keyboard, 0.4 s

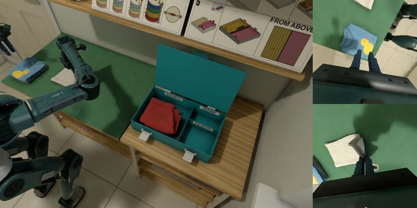R -435 831 794, -7 100 4, 89 8 -44, 6. L -772 737 860, 13 99 -7, -29 -3 -96, 22. Base. Camera 1679, 1 82 58, 100 -1 0

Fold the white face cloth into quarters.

R> a33 r9 w15 k1 l3 x6
